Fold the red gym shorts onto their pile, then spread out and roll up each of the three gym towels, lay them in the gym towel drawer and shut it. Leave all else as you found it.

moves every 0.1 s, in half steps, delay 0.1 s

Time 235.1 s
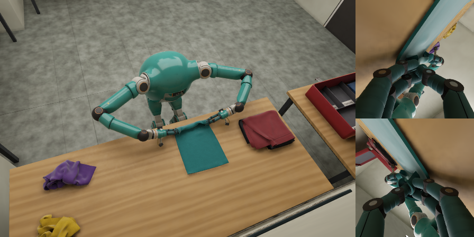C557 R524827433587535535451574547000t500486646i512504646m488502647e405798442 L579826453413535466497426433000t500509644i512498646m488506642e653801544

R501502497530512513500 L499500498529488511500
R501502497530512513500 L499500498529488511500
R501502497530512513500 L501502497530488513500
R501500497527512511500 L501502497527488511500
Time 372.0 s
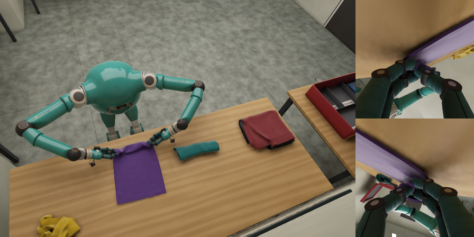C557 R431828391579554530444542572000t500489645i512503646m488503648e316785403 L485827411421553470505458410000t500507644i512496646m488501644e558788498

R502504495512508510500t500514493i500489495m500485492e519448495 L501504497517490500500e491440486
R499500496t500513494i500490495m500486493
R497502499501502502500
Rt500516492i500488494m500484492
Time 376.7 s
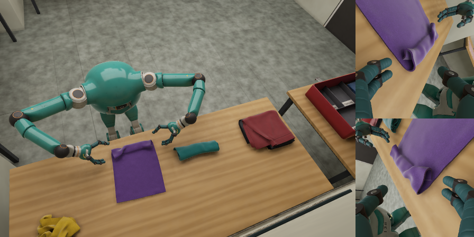C557 R418817387577558527481561423093t500444646i512555647m488555646e311774411 L497815415423557473438438548078t500548646i512454647m488453646e557778504

R500500500417438470500 L500500500417562470500
R500500500415438471500 L500500500415562471500e500502500
R500500500415438471500 L500500500417562470500
R500500500417438470500e502498499 L500498500417562470500
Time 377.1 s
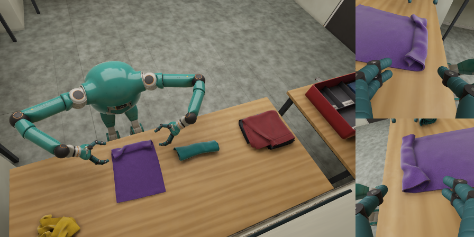C557 R419817386577558526530503405093t500444646i512555647m488555646e310775411 L497816415423557473465497594078t500548646i512454647m488453646e557780504

R500500500417438470500 L500500500415562471500
R500498500417438470500 L502502499415562471500
R500502500415436471500 L500500500417562470500
R500502500415438471500 L500500500417562470500
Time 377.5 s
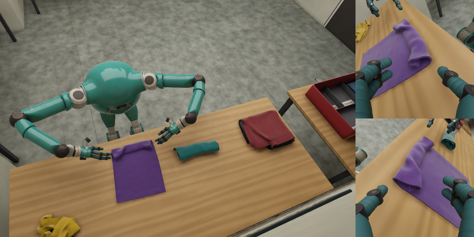C557 R419816386578557526561442446093t500444646i512555647m488555646e310775411 L497816415423557473515558580078t500548646i512454647m488453646e558782504

R500500500415438471500 L500500500415564471500e501510497
R500498500418438472500 L500500500417562470500
R502500499418438472500 L500500500417562470500
R500502500417438470500 L500500500417562470500e501510497
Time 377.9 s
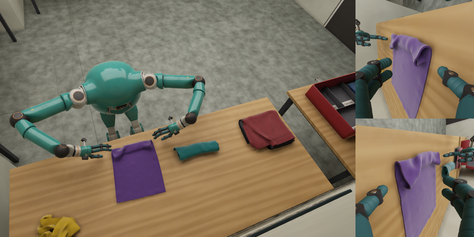C557 R419816386578557526553418521093t500444646i512555647m488555646e310777411 L498816415423557473555582517078t500548646i512454647m488453646e558784504

R500500500415438471500 L499500498415562471500
R500498500415438471500e502498499 L498500501415562471500
R503502501420440473500 L498502501420560472500
R505508502441456479500 L495508498441544479500
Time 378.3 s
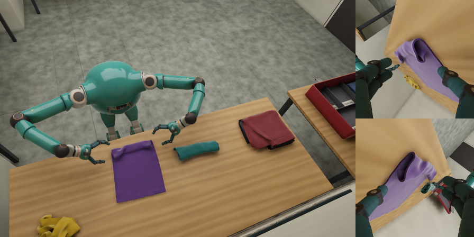C557 R419816387578557526512446583093t500444646i512555647m488555646e310777411 L498816415422557473560555442078t500548646i512454647m488453646e558787503

R508516505461472486500 L487514494461530486500
R513518508471480491500 L485518493471522491500e500514487
R513518508474480492500 L485518495474520492500
R513518508473480491500e507506491 L485518495473520491500
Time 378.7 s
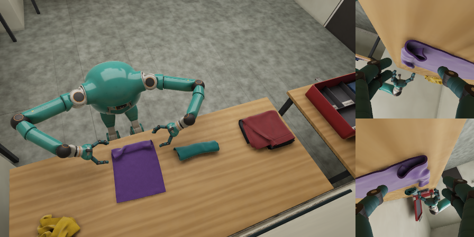C557 R421819388577558526484478596093t500444646i512555647m488555646e310779410 L495819414422557474545523414078t500548646i512454647m488453646e558791502

R515516507473482491500e504500494 L485518495473520491500
R515518507473482491500 L485518495473520491500
R513518508476484492500 L485518493476520492500
R513516508485490495500 L485514493485512495500
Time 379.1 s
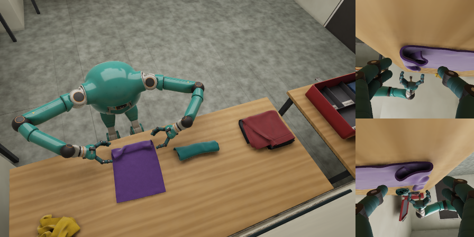C557 R424823390578557526469499595093t500444646i512555647m488555646e312781408 L492823413422557474532501405078t500548646i512454647m488453646e558795499

R516514509493496498500 L483514493493504498500
R518512508497498499500 L483512493497502499500
R518510508 L483512493
R518514508498498501500 L482510492
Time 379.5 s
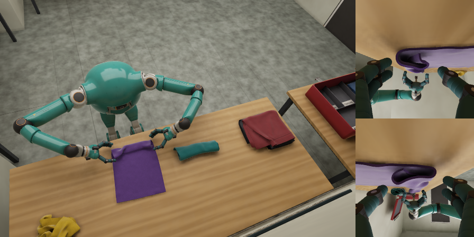C557 R428826391578557525464507593093t500444646i512555647m488555646e313783406 L489826411422557475526493404078t500548646i512454647m488453646e558798497

R517512507 L482510492497500499500
R519512506 L483512493
R517512507497500499500 L483512493497502499500
R510506505
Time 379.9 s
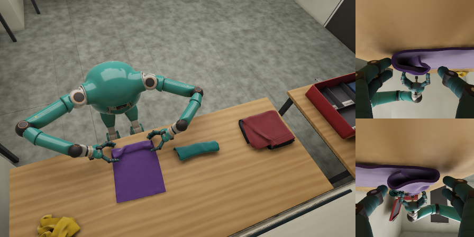C557 R432828393577558526463508593093t500444646i512555647m488555646e316785403 L485828409422557474526492404078t500548646i512454647m488453646e557800494

hold
L500500500
hold
Rt500506500i500496500m500495500 Lt500495500i500504500m500505500
Rm500494500 L501500502
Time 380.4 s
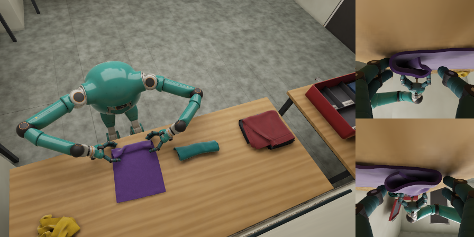C557 R433829394578558525463509593093t500445646i512555647m488555646e317786403 L483829409422557475525491404078t500548646i512454647m488453646e557801493

R499500503i500496500 Lt500495500i500504500m500505500
Ri500496500m500494500 L499500504t500496500i500505500m500505500
R499500504i500496500m500494500 Lt500496500i500505500m500505500
R499500504i500495500m500494500 L499500504t500496500i500505500m500505500
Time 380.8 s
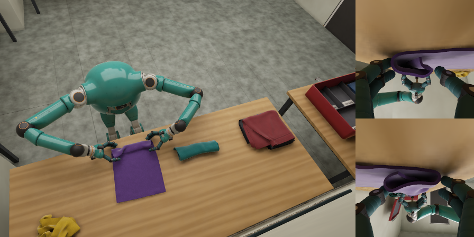C557 R433829394578558525463509593082t500450646i512551647m488548646e316786403 L483829410422557475525491404066t500542646i512459647m488459646e557801493

R498500505t500502500i500495500m500495500 L499500504t500495500i500505500m500505500
Rt500503500i500495500m500495500 L497500503t500495500i500505500m500505500
R499500503502500499500t500504500i500495500m500495500 L499500503t500495500i500505500m500505500
R499500503i500495500m500495500 L499500503t500495500i500505500m500505500
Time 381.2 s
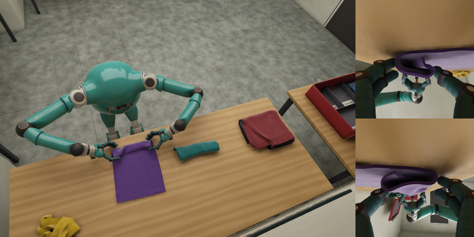C557 R432829395578558525463509593074t500452646i512545647m488542646e316786403 L483829410422557475525491404055t500537646i512464647m488465646e557801494

R499500503t500503500i500495500m500495500 L499500504t500495500i500505500m500505500
R499500504t500503500i500495500m500495500 L499500504t500495500i500506500m500505500
R499500504t500503500i500495500m500495500 L499500504t500494500i500506500m500505500
R497500503t500504500i500495500m500495500 Lt500494500i500506500m500505500
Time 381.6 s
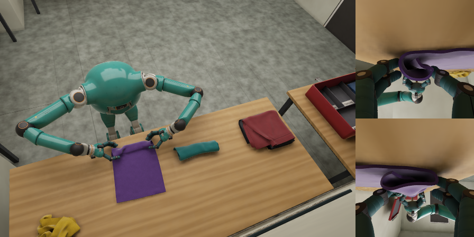C557 R432829396578557526463508593065t500455646i512540647m488536646e316786403 L483829411422557475525491404044t500531646i512470647m488470647e557801495

R497500503t500505500i500495500m500495500 L499498503t500494500i500506500m500505500
Ri500495500m500495500 Lt500494500i500506500m500505500
Rt500505500i500495500m500495500 Lt500494500i500506500m500505500
Rt500505500i500495500m500495500 Lt500494500i500506500m500505500
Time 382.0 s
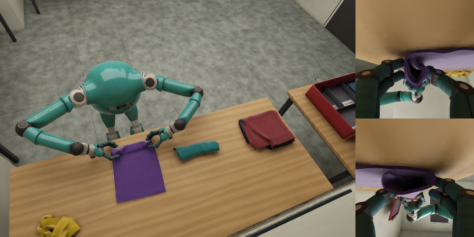C557 R432829396578557526463508593055t500460646i512534647m488531646e315785404 L483829412422557475525491404031t500524646i512476647m488476646e557801495

Rt500505500i500495500m500495500 Lt500494499i500506499m500505500
Rt500505500i500495500m500495500 Lt500494499i500506499m500505500
Rt500505500i500495500m500495500 Lt500495500i500506500m500505500
Rt500506500i500494500m500495500 Lt500496500i500505500m500505500
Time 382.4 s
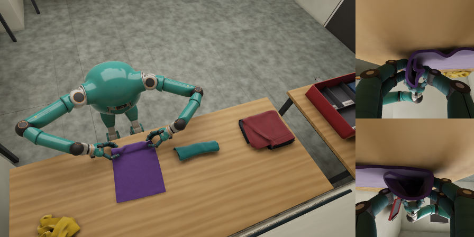C557 R432829396578557526463508593044t500466646i512529647m488525646e315785404 L483829412422557475525491404018t500517645i512483646m488482646e557801495

Rt500506500i500494500m500495500 Lt500496500i500505500m500505500
Rt500506500i500494500m500495500 Lt500495500i500506500m500505500
Rt500506499i500494499m500495500 L498500501501500502500t500495500m500505500
Rt500506500i500494500m500495500 Lt500495500i500506500m500505500
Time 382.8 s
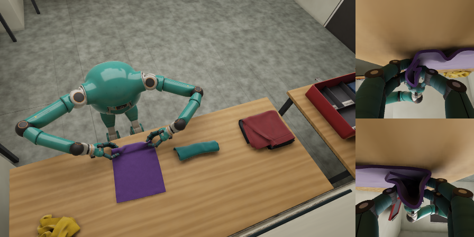C557 R432829396578557526463508593031t500473646i512522647m488520646e315785404 L483829412422557475525491404009t500513646i512488647m488487647e557801495

Rt500506500i500495500m500495500 Lt500494500i500507499m500505500
Rt500505500i500495500m500495500 Lt500493499i500508499m500506500
Rt500506500i500495500m500495500 Lt500498499i500508499m500506500
Rt500506500i500495500m500495500 Li500504498m500507499
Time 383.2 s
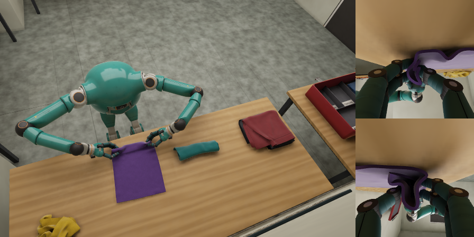C557 R432829396578557526463508593019t500479646i512516647m488514646e315785404 L482829412422557475525492403005t500512647i512489649m488490648e557801495

Rt500505500i500495500m500495500 Lm500508499
Rt500506500i500495500m500495500 Lm500508499
Rt500506500i500494500m500495500 Lt500486494i500512495m500509495
Rt500506500i500494500m500495500 Lt500475487i500521491m500516490
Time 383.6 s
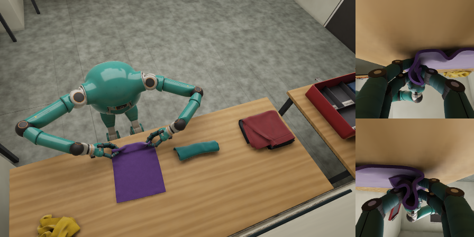C557 R432829396578557526463508593008t500485646i512512647m488509647e315785404 L482829412422557475525492403005t500514647i512490648m488494648e557801495

Rt500506499i500494499m500494499 Lt500467480i500527486m500523485
Rt500507499i500493499m500493499 Lm500523487
Rt500503499i500493499m500492499
Ri500493499m500497499
Rt500505498i500497499m500495498
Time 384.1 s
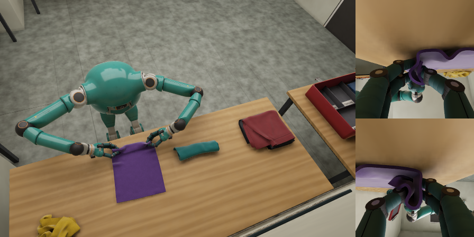C557 R432829396578557526463508593004t500487647i512508648m488508648e315785404 L482829412422557475525492403002t500512646i512493647m488495647e557801495

Rt500516493i500490495m500488494
Rt500526487i500482491m500480490
Rt500534480i500476486m500474485
hold
hold
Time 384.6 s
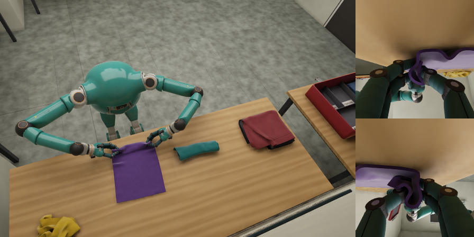C557 R432829396578557526463508593001t500488647i512505647m488507648e315785404 L482829412422557475525492403002t500512646i512493647m488495647e557801495

hold
hold
R500492500513508500500 L502492499509492507500
R499484498525514497500 L503484501519486517500e500492506
R499480496528516496500 L503480501522484520500e501490508
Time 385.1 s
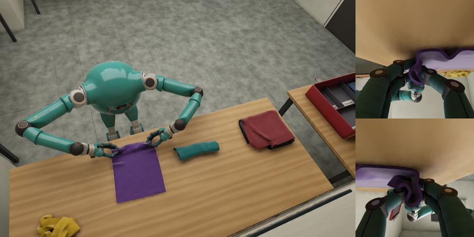C557 R432828396579556526465505594001t500488647i512505647m488507648e315785404 L482828412421556475527495404002t500512646i512493647m488495647e557801495

R499480498529518498500t500532481 L500482500524484519500e503492508
R499488498530518502500 L500490500526484518500
R499494498531516504500 L502494499527484516500
R499498498531514504500 L502496499528484513500
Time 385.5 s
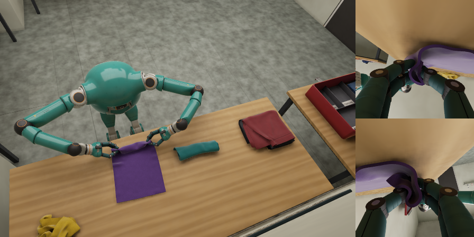C557 R432824396583550527478484596000t500488646i512504647m488507648e314785405 L483824412417549474538516409001t500512646i512493647m488495647e558799497

R500498500531514504500 L500498500529486515500
R500498500531514504500 L501498497529486515500
R500498500530516506500e499492503 L501500497528486513500
R500498500530516506500 L500498500528484513500i500524487
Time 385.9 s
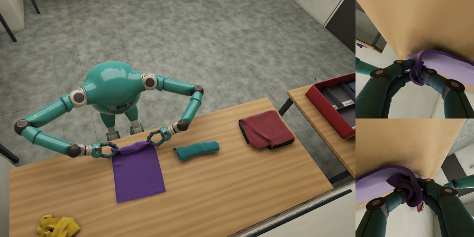C557 R432824396584545529489462592000t500489646i512504647m488507648e313785406 L483824412415545475544539419001t500512646i512493647m488495647e558799497

R500496500531514504500 L500498500526484514500t500469482
R499500498531514504500 L502498499526486514500e501492502
R499498498531516504500 L501498497529486515500
R500498500530516506500 L501498497529484515500
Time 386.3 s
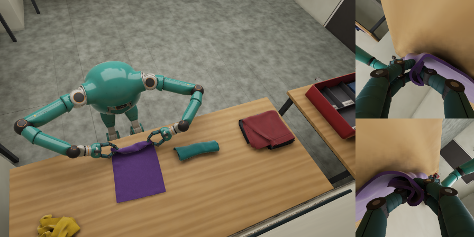C557 R432823395586542530501441581000t500490646i512504646m488506647e313784406 L483823412413542474548559435001t500512646i512494647m488495647e558798497

R500498500530514506500 L500498500528484513500
R500498500531514504500e496512501 L500498500528486513500
R499498498531516504500 L502498499528486513500e500512506
R499500498532514506500e494514502 L502500499531486514500
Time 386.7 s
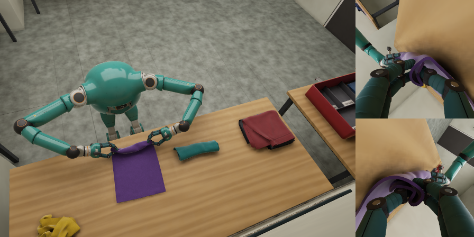C557 R432822395588538529512424564000t500490646i512504646m488505647e312785406 L483823411412538473547576455001t500512646i512494647m488495647e558797498

R502498499532512507500e498520501 L499500498531488514500e499514496
R502500499533512509500e499520498 L499498496532488512500e498514494
R501500497533514509500e501516502 L501500497532488512500e498514494
R501500497533514509500e500518500 L501502497534488511500
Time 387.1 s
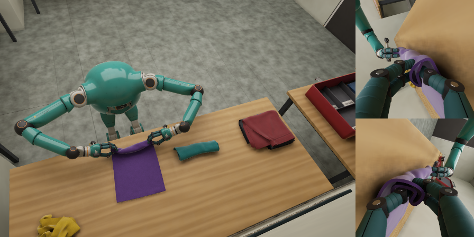C557 R432822395589536529522412543000t500490646i512504646m488505647e312789407 L483822411411536473542588478000t500512646i512494647m488495647e558800498

R501500497533512509500e498520501 L499500498534488511500e499510496
R499500498533512509500e500520500 L499500498532488512500
R499502498533512509500e498520501 L501502497532488512500e497518499
R501500497535514509500t500529482e500518500 L501498496532486512500
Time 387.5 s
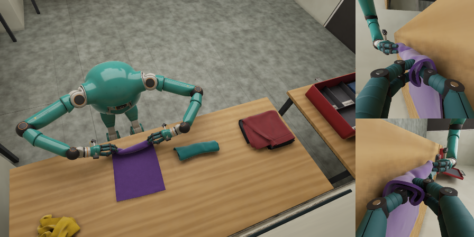C557 R432823394589535529531407517000t500490646i512504646m488505647e312793407 L483823411410535473535594505000t500512646i512494647m488495647e557802497

R501500497535514509500e499524503 L501500497533486514500
R501500497533512509500e498524505 L501500497532488512500e499508498
R499500498533512509500e499520503 L501500497534488511500e497518497
R502502499533512509500e497524503 L499504498534488513500
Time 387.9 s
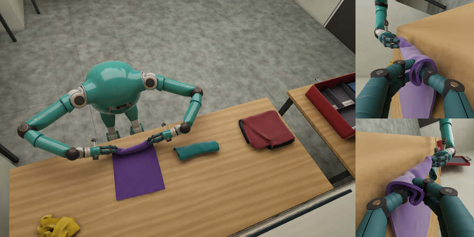C557 R432822393590534529538408490000t500490646i512503646m488505647e311797407 L483822410410534473525592530000t500512646i512494647m488495647e557804497

R501500497533514509500e499522503 L501498497532488512500e499506498
R499500498535514509500e501520502 L501500497532488512500
R500500500535512509500e499520503 L501502497534488511500e498510501
R501500497533512509500 L501498497532488512500
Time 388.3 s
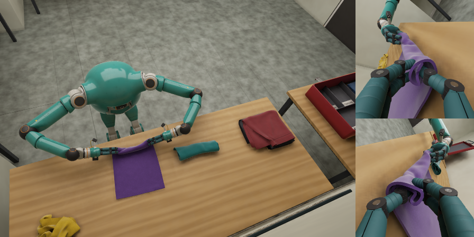C557 R432823393590532529541417463000t500491646i512503646m488505647e311802408 L483823410409532473513583554000t500512646i512495647m488495647e557806497

R501500497533514509500e499506503 L499500498532488512500e498510501
R499500498533514509500 L501500497534486511500
R500500500533512509500 L501500497534488511500e500506500
R501500497533512509500e500506500 L501500497532488512500
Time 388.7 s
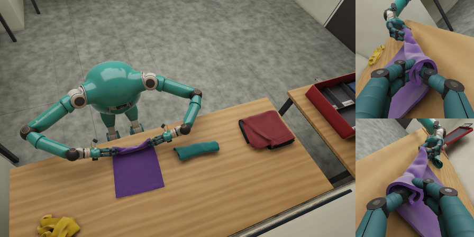C557 R432823393591531528542432440000t500491645i512503646m488505647e311804408 L483822409409531472501568574000t500511646i512495647m488494647e557808497

R501500497533512509500 L501502497534488511500e499504498
R501500497534512511500e502502499 L501500497534488511500m500523487e497508499
R501500497534512511500 L501500497534488511500
R501500497533512509500 L501500497534488511500e499502498
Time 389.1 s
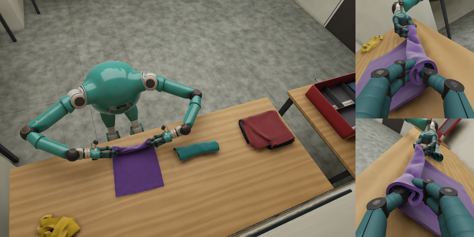C557 R433823392591531528540453421000t500491645i512503646m488505647e311804408 L484822408409531472489547588000t500511646i512495646m488494647e556809496

R501500496534512511500e500506500 L501500497534490511500
R501500496534510511500 L501500497533490509500
R501500497534510511500 L501500497533488509500e501494496
R501500497534512511500 L501502497534488511500e499506498
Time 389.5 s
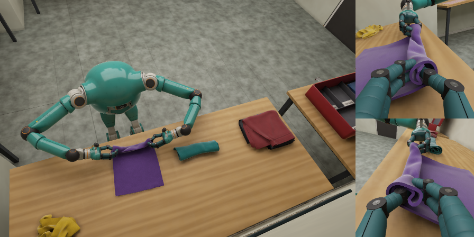C557 R433823391591531528536477409000t500491645i512503645m488505647e312805407 L484822408409531472479522595000t500511646i512495646m488494647e556808496

R501500497534512511500e498502501 L501500497534488511500
R499500498533512509500 L501500497533488509500
R499502496533512509500 L501500496533488509500e499500496
R501500496534512511500i500480489e502504499 L501500497534488511500
